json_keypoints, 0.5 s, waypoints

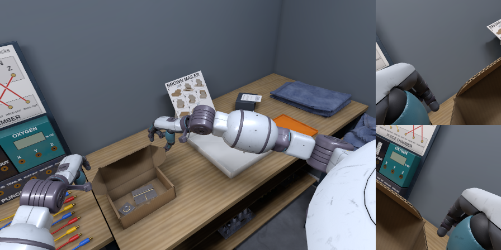R 885 -90 187, 34 27 -90, 87 29 41, 32, tips 20 21 154, 22 92 155, 9 55 93. L 884 201 190, 35 -28 -89, -86 28 -43, 31, tips 19 -22 153, 22 -93 154, 9 -54 93. Base. Camera 151 202 808, 70 -42 -57, -57 -82 -9
{"right": {"points": [843.8, -122.0, 294.8, 862.2, -97.3, 176.0, 906.9, -82.5, 197.2], "thumb": [20.4, 21.5, 153.6], "index": [21.7, 92.4, 154.8], "middle": [8.5, 54.6, 92.8]}, "left": {"points": [841.7, 234.1, 297.6, 862.1, 208.2, 179.4, 906.2, 194.0, 201.2], "thumb": [19.3, -22.0, 152.9], "index": [21.5, -93.2, 154.4], "middle": [9.0, -54.1, 92.6]}, "base": [0.0, 0.0, 0.000]}

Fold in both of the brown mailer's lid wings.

{"right": {"points": [840.1, -98.3, 290.1, 841.0, -65.3, 172.3, 880.8, -43.4, 188.6], "thumb": [26.4, 25.1, 153.5], "index": [21.5, 92.6, 154.8], "middle": [8.5, 54.7, 93.6]}, "left": {"points": [837.6, 211.1, 292.6, 839.7, 177.9, 174.6, 880.1, 155.4, 192.1], "thumb": [26.0, -24.5, 153.4], "index": [21.4, -93.2, 154.5], "middle": [8.9, -54.1, 92.6]}, "base": [0.3, 0.0, 0.000]}
